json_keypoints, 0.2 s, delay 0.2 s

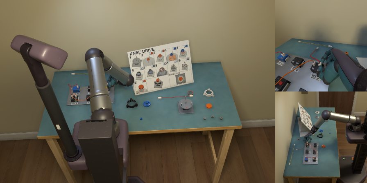R 610 56 43, -2 68 -73, 100 5 2, 2, tips 18 34 106, 19 57 108, 7 45 63, -10 43 56, -22 42 51. Base. Camera -791 -227 1429, 69 4 -72, -1 -100 -7
{"arm": {"points": [612.3, -25.4, 130.7, 599.0, 55.4, 42.3, 620.6, 56.4, 42.7], "thumb": [17.9, 34.1, 106.5], "index": [18.9, 56.5, 108.2], "middle": [6.6, 44.9, 62.6], "ring": [-9.9, 43.3, 55.9], "little": [-21.9, 41.8, 51.0]}, "base": [0.0, 0.0, 0.000]}

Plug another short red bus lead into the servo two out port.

{"arm": {"points": [606.0, -22.9, 125.4, 599.0, 58.5, 37.0, 619.0, 58.2, 37.3], "thumb": [19.6, 53.8, 94.2], "index": [22.5, 38.3, 95.8], "middle": [6.6, 44.7, 62.8], "ring": [-10.0, 43.2, 55.7], "little": [-21.5, 41.6, 51.1]}, "base": [-0.1, 0.0, 0.000]}
